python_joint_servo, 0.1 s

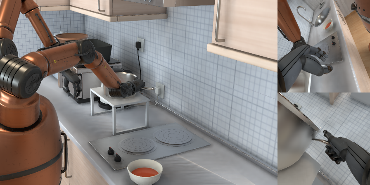R joints -36 93 -30 60 5 -39 24, 678 195 200, 53 44 -73, 75 16 65, 0, tips 54 80 67, 19 33 52, 4 34 49, -10 34 45. L joints 50 26 22 136 -136 -14 44, 334 220 227, 0 0 -100, -50 86 0, 24, tips 13 -21 104, 20 -58 105, 5 -57 105, -8 -34 55. Torso joints 343. Camera -175 -1294 776, 47 82 -32, 87 -49 1
right.servo_j([-0.630, 1.628, -0.518, 1.049, 0.093, -0.687, 0.421])
right.gripper.move(0.000)
right.move_thumb(0.054, 0.080, 0.067)
right.move_index(0.019, 0.033, 0.052)
right.move_middle(0.004, 0.034, 0.049)
right.move_ring(-0.010, 0.034, 0.045)
left.servo_j([0.866, 0.456, 0.391, 2.368, -2.367, -0.251, 0.772])
left.gripper.move(0.024)
left.move_thumb(0.013, -0.021, 0.104)
left.move_index(0.020, -0.058, 0.105)
left.move_middle(0.005, -0.057, 0.105)
left.move_ring(-0.008, -0.034, 0.055)
torso.move(0.343)

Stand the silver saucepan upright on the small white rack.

right.servo_j([-0.631, 1.635, -0.525, 1.039, 0.100, -0.674, 0.407])
right.move_thumb(0.053, 0.080, 0.067)
right.move_index(0.019, 0.039, 0.068)
right.move_middle(0.004, 0.038, 0.068)
right.move_ring(-0.009, 0.035, 0.064)
left.servo_j([0.863, 0.456, 0.388, 2.366, -2.369, -0.252, 0.775])
left.move_thumb(0.013, -0.021, 0.105)
left.move_index(0.020, -0.059, 0.105)
left.move_ring(-0.008, -0.034, 0.054)
